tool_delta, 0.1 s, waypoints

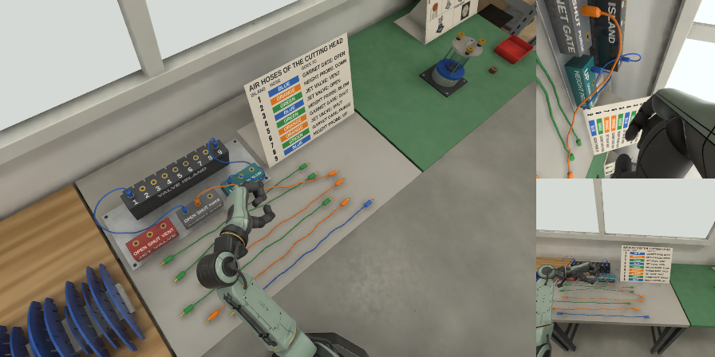R 56 788 354, 76 45 46, -47 -10 88, 12, tips 22 34 128, 24 78 131, 8 52 89, -13 49 80. Base. Camera 948, 7 88 47, 100 -7 0

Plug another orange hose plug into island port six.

R489506574505501503501t500500500i500500500m500500500r500500500 B500500500
